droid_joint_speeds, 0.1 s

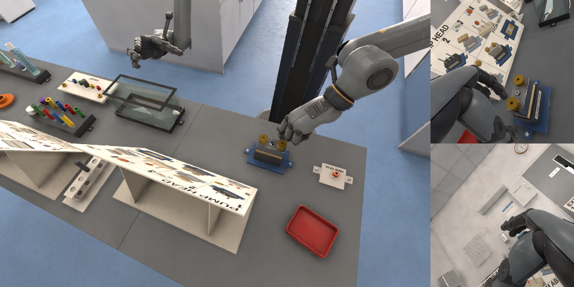R joints 2 48 -52 73 35 71 83, 473 -254 1077, 30 94 16, 84 -34 42, 96, tips 17 -13 122, 29 106 123, 6 107 125, -18 107 121. L joints -4 44 -46 109 15 -38 19, 417 147 924, -1 0 -100, -82 57 1, 31, tips 17 -12 124, 26 -75 125, 6 -44 75, -13 -40 67. Torso joints 911. Base. Camera 783 195 1420, -39 -37 -85, -58 81 -8

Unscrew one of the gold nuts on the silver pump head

[0.00, 0.00, 0.00, 0.00, 0.00, 0.00, 0.00, 0.00, 0.000, 0.000, 0.000, 0.000, 0.000, 0.000, 0.000, 0.000, 0.000, 0.000, 0.000, 0.000, -0.02, -0.08, -0.03, -0.20, -0.05, 0.15, -0.03, 0.71, -0.001, -0.041, 0.000, 0.000, 0.000, 0.000, 0.000, 0.009, 0.008, 0.000, 0.000, 0.000, 0.000, 0.000, 0.000, 0.00]
